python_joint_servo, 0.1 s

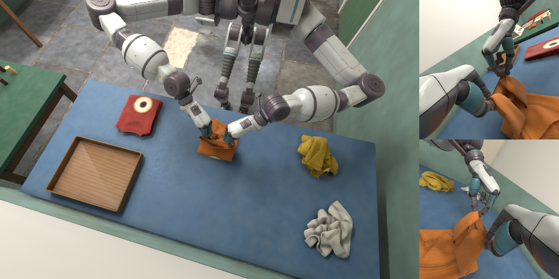R joints 141 51 -113 121 66 -30 34, 704 -50 176, 19 16 -97, 62 75 25, 0, tips 23 49 152, 24 71 154, 9 55 79. L joints 101 54 -67 120 67 -49 17, 712 68 176, 19 -21 -96, -63 72 -29, 0, tips 22 -48 152, 25 -69 154, 9 -56 79. Torso joints 352. Base. Camera 1092 94 1053, -38 -12 -92, -26 96 -2
right.servo_j([2.462, 0.898, -1.979, 2.104, 1.155, -0.526, 0.602])
right.gripper.move(0.000)
right.move_thumb(0.023, 0.049, 0.152)
right.move_index(0.024, 0.071, 0.154)
right.move_middle(0.009, 0.055, 0.079)
left.servo_j([1.768, 0.945, -1.161, 2.090, 1.177, -0.858, 0.303])
left.gripper.move(0.000)
left.move_thumb(0.022, -0.048, 0.152)
left.move_index(0.025, -0.069, 0.154)
left.move_middle(0.009, -0.056, 0.079)
torso.move(0.352)
base.move(0.000, 0.000, 0.000)

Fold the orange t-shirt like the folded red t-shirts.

right.servo_j([2.374, 0.948, -1.930, 2.213, 0.901, -0.583, 0.767])
right.move_thumb(0.024, 0.068, 0.144)
right.move_index(0.027, 0.051, 0.146)
left.servo_j([1.705, 1.001, -1.164, 2.197, 1.042, -0.814, 0.378])
left.move_thumb(0.025, -0.068, 0.145)
left.move_index(0.028, -0.048, 0.145)
torso.move(0.353)
